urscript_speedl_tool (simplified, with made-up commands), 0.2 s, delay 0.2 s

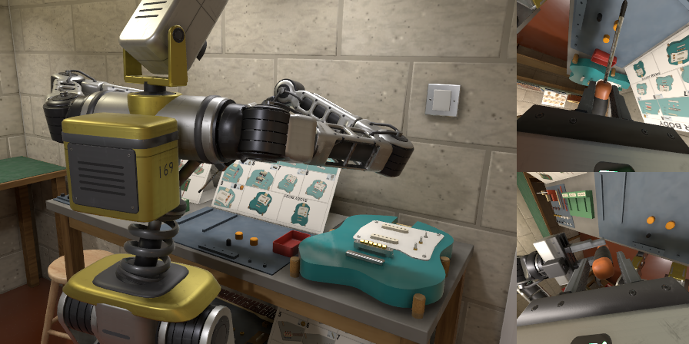R -52 245 1141, -62 75 24, 70 67 -27, 50. L -91 288 1156, 66 71 -25, 35 0 94, 26. Base. Camera 503, 0 26 97, 100 -1 0

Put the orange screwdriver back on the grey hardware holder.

right: speedl(in_tool([0.004, 0.025, -0.122, -0.13, 0.01, 0.01]), a=5)
right: rq_move(139)
left: speedl(in_tool([0.036, 0.003, -0.001, -0.35, 0.16, -0.39]), a=5)
left: rq_move(255)
set_base([0.000, 0.000, 0.00])
